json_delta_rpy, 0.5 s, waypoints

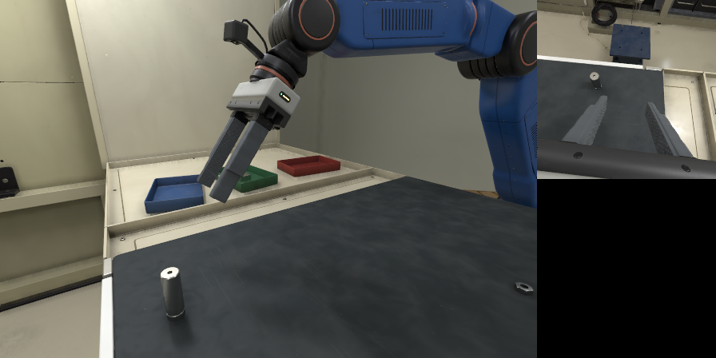R 857 -857 847, 38 -43 -82, -75 -66 0, 66. Camera 1192 -684 970, -92 -24 -30, -25 97 -2

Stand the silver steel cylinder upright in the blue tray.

{"arm": {"position": {"x": 84.0, "y": 21.6, "z": -44.2}, "rotation": {"roll": 0.0, "pitch": -0.2, "yaw": 0.1}}}
